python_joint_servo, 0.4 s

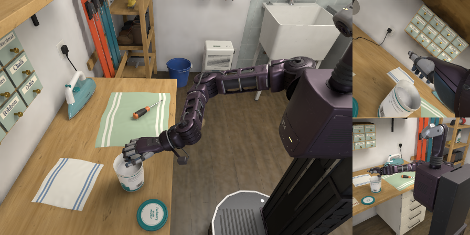R joints 70 19 -83 101 9 -74 82, 589 57 183, 45 12 -89, 89 9 46, 0, tips 54 81 67, 20 68 88, 4 70 93, -11 66 88, -27 57 76. Torso joints 680. Camera 453 463 786, 2 -72 -69, -100 -3 0
arm.servo_j([1.215, 0.335, -1.451, 1.763, 0.157, -1.297, 1.435])
arm.gripper.move(0.000)
arm.move_thumb(0.054, 0.081, 0.067)
arm.move_index(0.020, 0.068, 0.088)
arm.move_middle(0.004, 0.070, 0.093)
arm.move_ring(-0.011, 0.066, 0.088)
arm.move_little(-0.027, 0.057, 0.076)
torso.move(0.680)

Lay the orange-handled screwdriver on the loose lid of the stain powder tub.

arm.servo_j([1.248, 0.540, -1.386, 1.836, 0.323, -1.368, 1.411])
arm.move_thumb(0.053, 0.081, 0.067)
